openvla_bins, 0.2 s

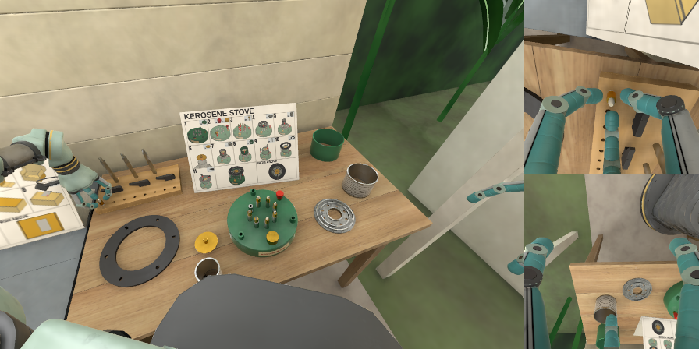R 462 103 376, 0 70 72, -98 -15 14, 142, tips 0 -82 147, 71 41 147, -71 41 147. L -568 86 727, 0 70 72, -85 -38 37, 26, tips 0 21 146, 18 -10 146, -18 -10 146. Base. Camera 640, 0 -69 -72

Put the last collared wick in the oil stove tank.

128 128 128 128 128 128 255 128 128 128 128 128 128 128 128 128 127 130 130 128 128 128 33 128 125 128 126 130 128 131 129 128 128 128 128
